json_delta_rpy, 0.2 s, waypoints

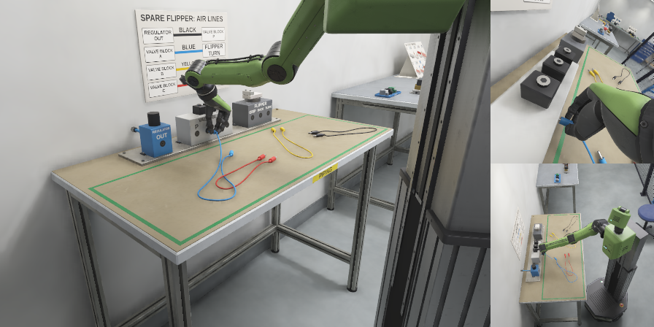R 459 -540 908, 16 3 -99, -60 -79 -12, 7, tips 14 35 124, 24 57 125, 7 57 125, -10 44 56. Base. Camera 156 597 1245, 16 -92 -37, -99 -16 -1

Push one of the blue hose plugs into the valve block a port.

{"arm": {"position": {"x": 2.3, "y": -1.6, "z": 0.0}, "rotation": {"roll": -0.6, "pitch": 0.6, "yaw": -0.1}, "grip": 0.00, "thumb": {"thumb_x": 4.0, "thumb_y": 25.0, "thumb_z": -10.0}, "index": {"index_x": -2.0, "index_y": -12.0, "index_z": -4.0}, "middle": {"middle_x": -1.0, "middle_y": -12.0, "middle_z": -6.0}, "ring": {"ring_x": 0.0, "ring_y": 0.1, "ring_z": 0.0}}}
